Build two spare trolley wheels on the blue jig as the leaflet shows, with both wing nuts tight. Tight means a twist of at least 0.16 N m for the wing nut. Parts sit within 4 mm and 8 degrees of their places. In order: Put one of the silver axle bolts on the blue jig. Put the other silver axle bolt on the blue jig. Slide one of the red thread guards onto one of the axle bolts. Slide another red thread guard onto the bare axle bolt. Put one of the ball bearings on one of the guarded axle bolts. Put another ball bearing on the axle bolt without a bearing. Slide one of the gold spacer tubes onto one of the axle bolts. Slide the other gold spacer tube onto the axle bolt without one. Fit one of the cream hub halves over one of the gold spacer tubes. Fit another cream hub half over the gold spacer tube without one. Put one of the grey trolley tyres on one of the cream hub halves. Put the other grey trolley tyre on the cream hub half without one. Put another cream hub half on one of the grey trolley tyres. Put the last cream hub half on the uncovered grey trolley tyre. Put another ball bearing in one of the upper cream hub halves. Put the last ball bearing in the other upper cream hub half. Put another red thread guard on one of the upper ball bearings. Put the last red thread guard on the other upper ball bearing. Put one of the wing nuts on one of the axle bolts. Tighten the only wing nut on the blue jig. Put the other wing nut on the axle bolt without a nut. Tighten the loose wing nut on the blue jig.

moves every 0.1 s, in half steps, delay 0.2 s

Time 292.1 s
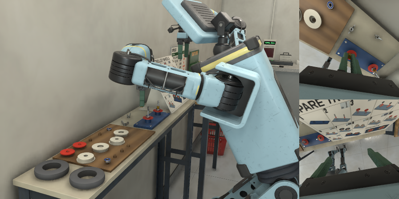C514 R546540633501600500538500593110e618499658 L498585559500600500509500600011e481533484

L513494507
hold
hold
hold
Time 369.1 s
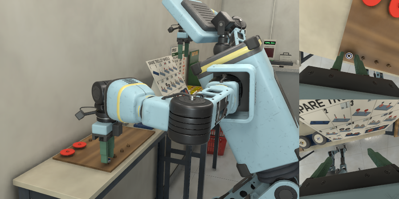C514 R546540633501600500538500593110e618499658 L469605459500600500530500595032e524552403

L500500500500502500468
hold
L500500500500500500500
hold
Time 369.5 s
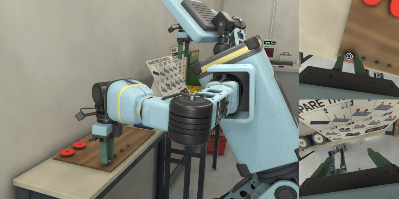C514 R546540633501600500538500593110e618499658 L469605459500600500531500595021e524552403

hold
hold
L501484504
L503470513
L513468544500506500500
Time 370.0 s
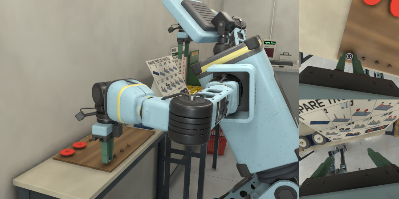C514 R546540633501600500538500593110e618499658 L469605459500600500530500595021e524552403

L522474575500514500500
L528480595498518500500
L530484601500518500500e437492543
L532486604500518500500e433488552
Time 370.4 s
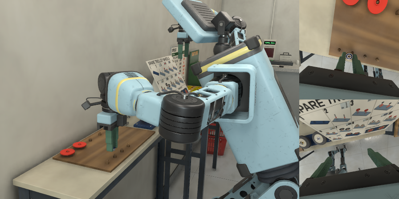C514 R546540633501600500538500593110e618499658 L473599470499600500537500593021e519552406

L532484604502518500500e434490557
L532486604500518498500e432490565
L532484604500518498500
L532486604500518500500
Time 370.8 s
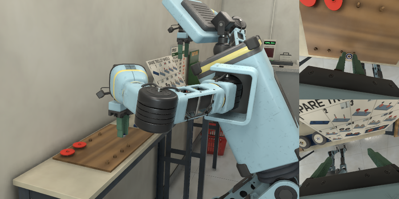C514 R546540633501600500538500593110e618499658 L480595495499600500550501586021e501550421

L532488604502516500500
L532486604502516500500
L532486604500518500500e452482604
L532484604500518500500
